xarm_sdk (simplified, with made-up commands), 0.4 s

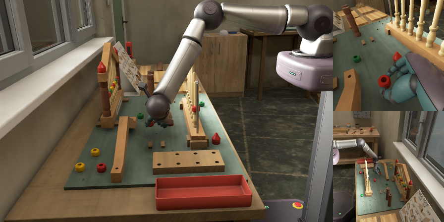R 620 -86 59, 49 -50 -71, -71 -70 0, 12, tips 15 27 124, 16 64 125, 7 44 63, -10 42 56, -22 41 51. Base. Camera 583 987 510, -2 -94 -35, -100 3 -3
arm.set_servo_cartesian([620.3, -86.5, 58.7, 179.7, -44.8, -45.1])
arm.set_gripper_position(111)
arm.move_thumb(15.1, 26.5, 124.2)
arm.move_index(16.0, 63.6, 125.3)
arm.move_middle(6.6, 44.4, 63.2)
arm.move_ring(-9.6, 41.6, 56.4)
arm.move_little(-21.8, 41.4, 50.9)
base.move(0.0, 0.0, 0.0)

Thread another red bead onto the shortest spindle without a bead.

arm.set_servo_cartesian([616.0, -112.9, 109.4, 180.2, -45.2, -41.7])
arm.set_gripper_position(0)
arm.move_thumb(16.2, 38.0, 121.5)
arm.move_index(17.5, 51.7, 122.0)
arm.move_middle(6.6, 44.6, 63.1)
arm.move_ring(-10.6, 43.6, 55.4)
arm.move_little(-21.3, 40.7, 51.3)
